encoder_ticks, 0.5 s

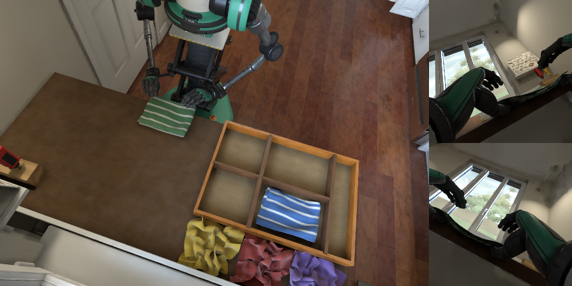R joints -20 23 -23 105 11 47 -4, 392 -85 762, 88 42 -21, 19 9 98, 50, tips 15 14 125, 21 79 125, 4 79 126, -13 80 121, -27 81 109. L joints -14 34 -33 108 29 46 -17, 394 69 771, 86 -45 -24, -22 11 -97, 50, tips 15 -13 125, 21 -78 125, 4 -79 125, -13 -79 122, -28 -80 109. Torso joints 190. Base. Camera 1065 350 1764, -47 -8 -88, -30 95 7
1823,2312,1790,3238,2175,2588,2001,50,15,14,125,21,79,125,4,79,126,-13,80,121,-27,81,109,1894,2430,1667,3276,2373,2569,1857,50,15,-13,125,21,-78,125,4,-79,125,-13,-79,122,-28,-80,109,190,0,0,2048

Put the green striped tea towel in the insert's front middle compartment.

1827,2308,1788,3218,2173,2606,2002,32,15,22,125,21,68,125,4,69,125,-13,70,121,-27,70,109,1901,2427,1661,3254,2368,2583,1864,33,15,-22,125,21,-69,125,4,-69,125,-13,-68,122,-28,-69,109,190,0,0,2048
